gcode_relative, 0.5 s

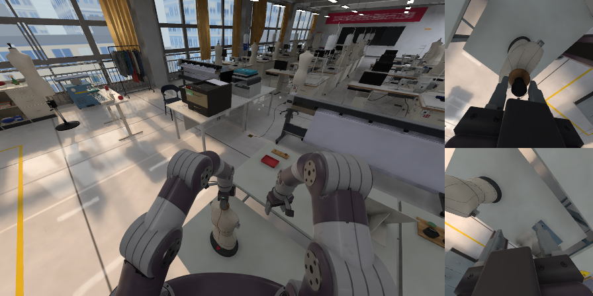R 405 -235 521, 0 0 -100, 22 -98 0, 68. L 457 1 496, 0 0 -100, -99 17 0, 44. Base. Camera 30 1 1176, 79 2 -61, 3 -100 0

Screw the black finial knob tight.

T2 G91 G1 X-1.1 Y0.1 Z-0.2 A0.1 B-0.1 C33.2 S44.1
